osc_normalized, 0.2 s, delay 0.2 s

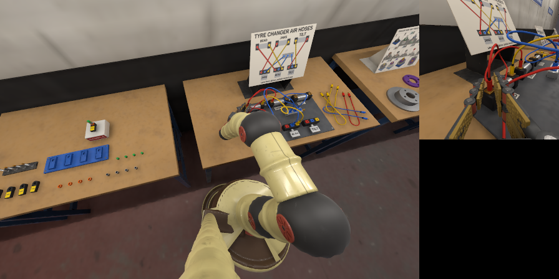R 670 68 95, 90 -39 -16, -40 -92 1, 21. Base. Camera 38 204 859, 41 7 -91, 18 -98 0

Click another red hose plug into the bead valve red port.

[-0.139, 0.052, 0.104, -0.183, 0.238, -0.176, 0.62, 0.000, 0.000, 0.000]
